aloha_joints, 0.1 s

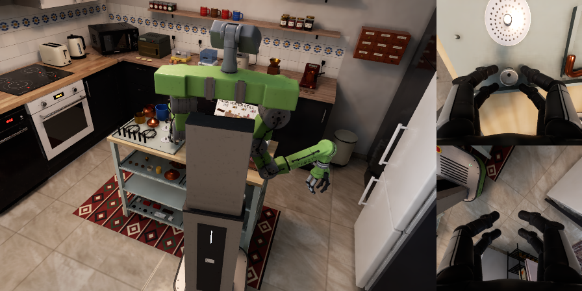R joints 70 -23 40 97 112 150 110, 152 -496 112, -9 -4 -100, 43 -90 0, 31, tips 18 -24 147, 18 23 146, -18 24 147, -18 -24 146. L joints 22 11 30 53 141 116 -82, 511 382 42, 0 0 -100, 94 -35 0, 37, tips 19 26 147, 18 -27 147, -18 -27 146, -18 26 147. Torso joints 825. Base. Camera -989 -100 1109, 81 10 -58, 17 -98 6
[0.386, 0.186, 0.530, 0.929, 2.458, 2.027, -1.425, 0.29, 0.019, 0.026, 0.147, 0.018, -0.027, 0.147, -0.018, -0.027, 0.146, -0.018, 0.026, 0.147, 1.230, -0.402, 0.700, 1.689, 1.951, 2.615, 1.914, 0.25, 0.018, -0.024, 0.147, 0.018, 0.023, 0.146, -0.018, 0.024, 0.147, -0.018, -0.024, 0.146, 0.825, 0.000, 0.000, 0.000]

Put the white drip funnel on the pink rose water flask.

[0.387, 0.186, 0.520, 0.928, 2.468, 2.010, -1.416, 0.29, 0.018, 0.026, 0.147, 0.018, -0.026, 0.147, -0.018, -0.027, 0.146, -0.018, 0.026, 0.147, 1.231, -0.402, 0.700, 1.689, 1.952, 2.614, 1.914, 0.24, 0.018, -0.023, 0.147, 0.018, 0.023, 0.146, -0.018, 0.024, 0.147, -0.018, -0.024, 0.146, 0.825, 0.000, 0.000, 0.000]
